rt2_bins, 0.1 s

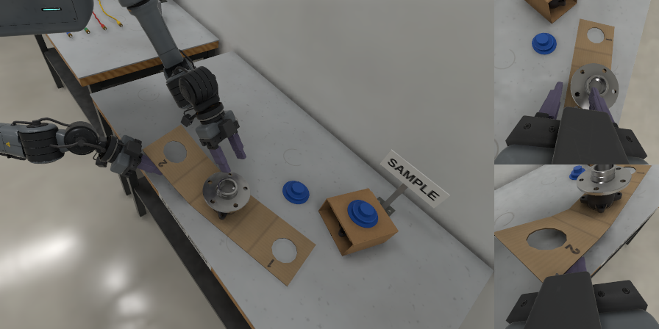R 443 219 31, 28 78 -56, 94 -34 0, 0. L 537 390 119, 54 29 -79, 47 -88 0, 52. Base. Camera 954 156 710, -52 35 -78, 40 91 14

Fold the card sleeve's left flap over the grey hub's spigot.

0 128 128 128 128 128 128 255 144 137 128 127 130 129 113 128 128 128
